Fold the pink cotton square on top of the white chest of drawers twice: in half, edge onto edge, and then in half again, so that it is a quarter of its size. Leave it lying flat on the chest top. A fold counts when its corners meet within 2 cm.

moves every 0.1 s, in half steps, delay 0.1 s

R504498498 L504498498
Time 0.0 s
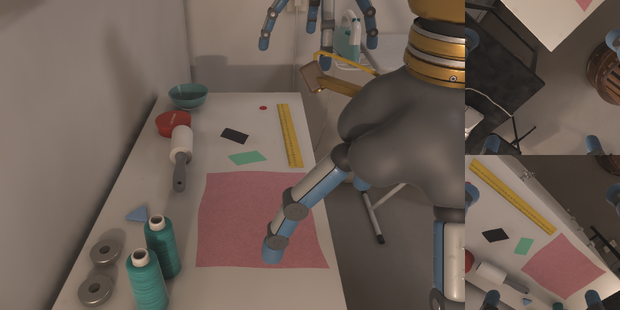C535 R543555437500600500496500400195t500390679i609500679m500609679r391500679e622526492 L538563308500600500504500600195t500610679i610500679m500390679r390500679e615533366

R504502498 L504504498
R503516496e497518495 L501518497e497516495
R501534497e496534493 L501534497e497532495
R501546497e497542495 L501546497e497542495
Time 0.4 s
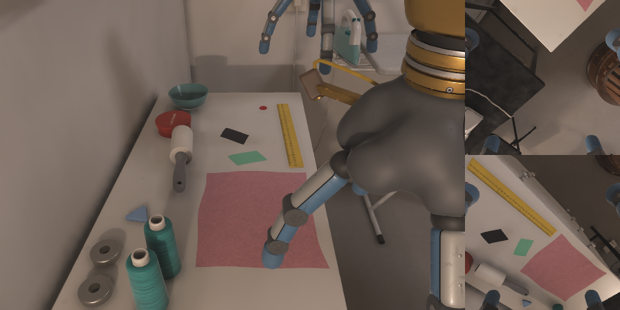C535 R543558437500600500496500400195t500390679i609500679m500609679r391500679e622527492 L538566308500600500504500600195t500610679i610500679m500390679r390500679e615535366

R501544497e498542496 L501546497e498542496
R504540498e497542495 L504542498e498542496
R504534498e497538495 L504536498e497538495
R504530498e495534496 L504532498e497534495
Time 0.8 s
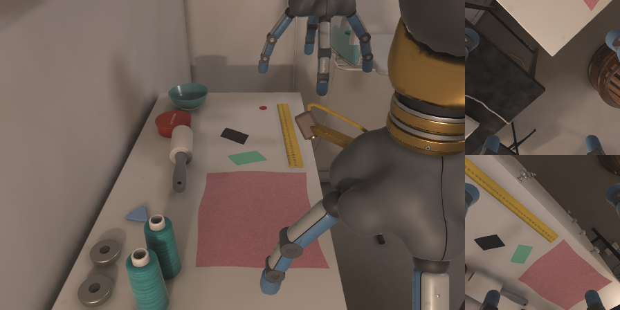C535 R543569437500600500496500400195t500390679i609500679m500609679r391500679e622537492 L538576308500600500504500600195t500610679i610500679m500390679r390500679e616544366

R502522499e495528494 L503524496e493528495
Le493512495
R503498496
hold
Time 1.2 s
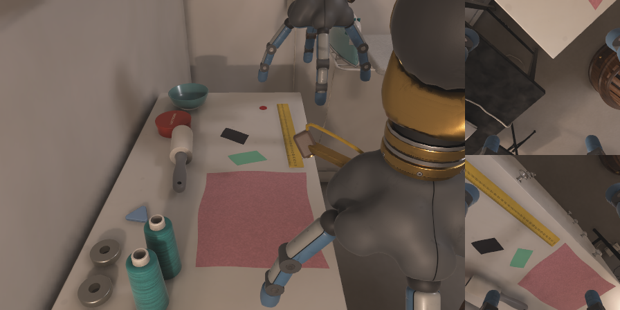C535 R542573437500600500496500400195t500390679i609500679m500609679r391500679e622543492 L538581308500600500504500600195t500610679i610500679m500390679r390500679e615550366

hold
hold
R499500494501496502500t500504500i496500500m500496500r504500500e497492499 L500500504502508504500t500496500i496500500m500504500r504500500e498488505
R498500488500490504500t500509500i491500500m500491500r509500500e497484504 L498500510505516504500t500490500i490500500m500510500r510500500e502474517
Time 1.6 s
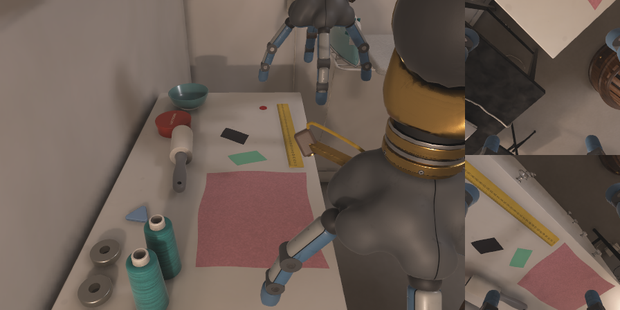C535 R542573437500600500496500400195t500390679i609500679m500609679r391500679e622543492 L538581308500600500505500600195t500610679i610500679m500390679r390500679e615550366

R498500483499486507500t500512500i488500500m500488500r512500500e499476507 L497498515505524506500t500488500i488500500m500512500r512500500e502466521
R494502480500484509500t500510500i489500500m500489500r511500500e500470509 L497500520506530508500t500490500i489500500m500511500r511500500e505468522
R492504477501484511500t500507500i489500500m500489500r511500500e499468507 L494502523505530509500t500493500i489500500m500511500r511500500e505470522
R492506472501482511500t500505500i489500500m500489500r511500500e498468505 L492504524506530511500t500495500i489500500m500511500r511500500e504468520
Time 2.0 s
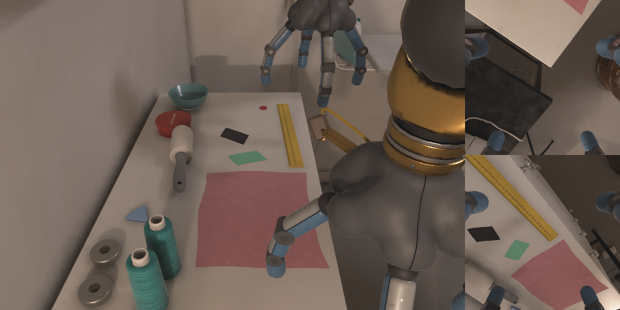C535 R541574434494600500507501400173t500404679i596500679m500596679r404500679e622538494 L537581313495600505525496597173t500596679i596500679m500404679r404500679e617544371

R491508473500482509500t500505500i489500500m500489500r511500500e496470502 L493506526506532511500t500495500i489500500m500511500r511500500e507468521
R491508473500482509500t500506500i489500500m500489500r511500500e495484496 L492504527503532510500t500494500i489500500m500511500r511500500e506468520
R491512471502482508500t500507500i489500500m500489500r511500500 L493506529503532510500t500493500i489500500m500511500r511500500e508470519
R491512471502482508500t500508500i489500500m500489500r511500500 L493508529504530512500t500492500i488500500m500512500r512500500e507470517
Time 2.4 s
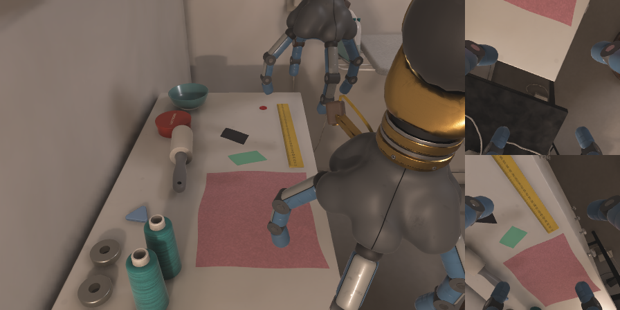C535 R538576428488599500521503402153t500410679i583500679m500583679r417500679e622532495 L534582320490599511549496587153t500589679i583500679m500417679r417500679e619536377

R489514470503482510500t500509500i489500500m500489500r511500500 L491508530502530512500t500491500i488500500m500512500r512500500e507484514
R488516468503484510500t500509500i489500500m500489500r511500500 L489508531502532512500t500491500i488500500m500512500r512500500
R489516465502484508500t500509500i488500500m500488500r512500500 L490508532502532512500t500491500i488500500m500512500r512500500
R489518465502482508500t500509500i488500500m500488500r512500500 L490510532501530511500t500491500i488500500m500512500r512500500
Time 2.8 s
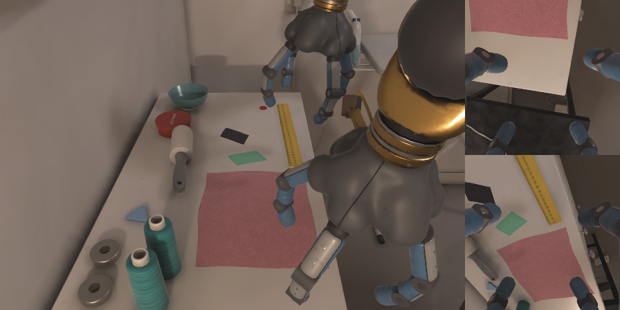C535 R534580421482598500534507406129t500421679i570500679m500570679r430500679e620533493 L531585327484597516569499572128t500579679i569500679m500431679r431500679e621533381

R487518466505482509500t500509500i488500500m500488500r512500500 L488510533500530513500t500491500i488500500m500512500r512500500
R487518466505482509500t500511500i488500500m500488500r512500500 L488512533500530513500t500489500i488500500m500512500r512500500
R489518465505482509500t500512500i487500500m500487500r513500500 L489512535500530513500t500488500i488500500m500512500r512500500
R489520465505482509500t500512500i487500500m500487500r513500500 L490510537500530513500t500488500i487500500m500513500r513500500e507514505
